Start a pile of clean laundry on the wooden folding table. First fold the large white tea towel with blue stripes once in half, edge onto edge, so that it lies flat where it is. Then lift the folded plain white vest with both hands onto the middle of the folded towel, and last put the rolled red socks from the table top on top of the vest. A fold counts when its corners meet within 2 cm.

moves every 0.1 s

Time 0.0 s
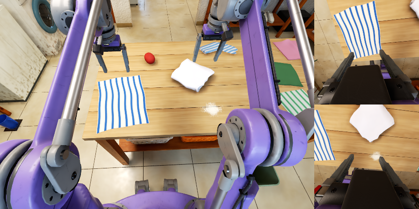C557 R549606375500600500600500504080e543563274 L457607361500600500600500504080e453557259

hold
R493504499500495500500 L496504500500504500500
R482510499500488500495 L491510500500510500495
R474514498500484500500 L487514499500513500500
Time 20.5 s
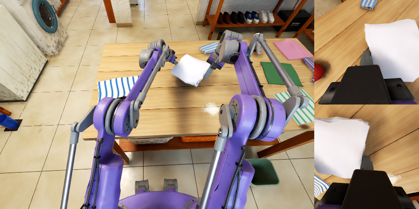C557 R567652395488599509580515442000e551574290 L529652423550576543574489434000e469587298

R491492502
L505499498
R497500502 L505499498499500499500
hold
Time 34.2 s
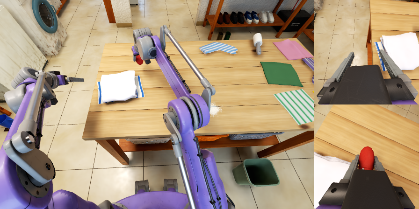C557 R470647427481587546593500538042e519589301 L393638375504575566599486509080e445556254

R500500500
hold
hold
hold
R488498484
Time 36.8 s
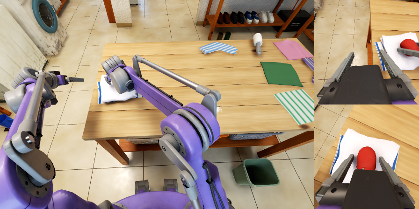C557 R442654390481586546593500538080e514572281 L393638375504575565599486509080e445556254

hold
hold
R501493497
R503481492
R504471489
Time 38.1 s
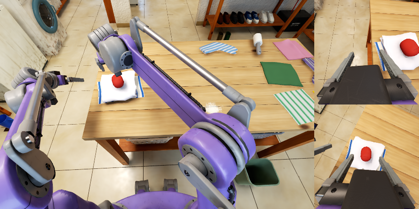C557 R446619381481587546593500538080e522563269 L393638375504575566599486509080e445556254

hold
hold
hold
hold
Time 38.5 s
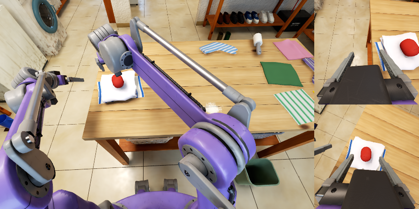C557 R446619381481587546593500538080e522562269 L393638375504575565599486509080e445556254

hold
hold
hold
hold
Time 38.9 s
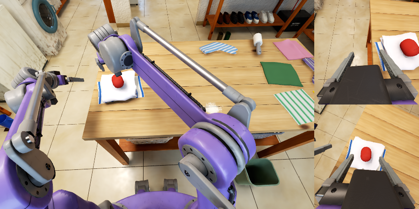C557 R446619381481586546593500538080e522562269 L393638375504575565599486509080e445556254

done
